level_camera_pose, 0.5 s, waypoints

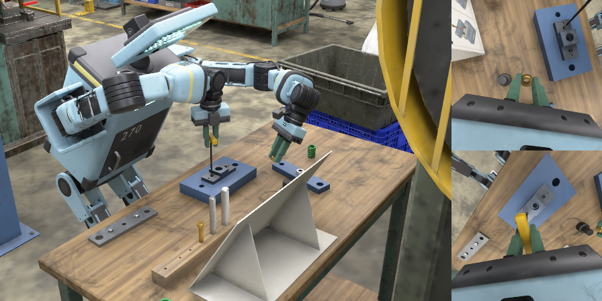R -51 771 1547, 0 100 0, 95 0 32, 15. L 150 821 1546, -43 88 -20, -43 0 90, 22. Base. Camera 940, 0 46 89, 100 1 0
R487693637500600500595500532015 L538705637457588480457500590022 B500500500

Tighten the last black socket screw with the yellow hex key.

R487693637500600500522500598000 L538705637457588480457500590000
